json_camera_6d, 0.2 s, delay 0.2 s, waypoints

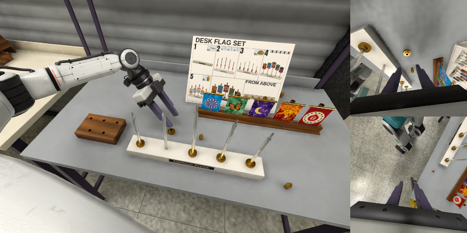R 425 166 150, 0 67 74, -8 -74 67, 38. L -13 8 629, 53 71 47, 37 -69 63, 51. Base. Head 25 48. Camera 561, 0 -67 -74
{"right": {"position": [0.425, 0.166, 0.150], "rotation": [-0.997, 0.058, -0.058, -0.082, -0.742, 0.666], "gripper": 0.038}, "left": {"position": [-0.013, 0.008, 0.629], "rotation": [-0.764, 0.158, 0.626, 0.371, -0.686, 0.626], "gripper": 0.051}, "base": [0.000, 0.000, 0.000], "head": [0.436, 0.836]}

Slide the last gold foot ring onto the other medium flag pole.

{"right": {"position": [0.425, 0.166, 0.150], "rotation": [-0.995, 0.073, -0.064, -0.097, -0.740, 0.666], "gripper": 0.038}, "left": {"position": [-0.015, 0.042, 0.668], "rotation": [-0.767, 0.159, 0.622, 0.364, -0.690, 0.625], "gripper": 0.051}, "base": [0.000, 0.000, 0.000], "head": [0.433, 0.835]}
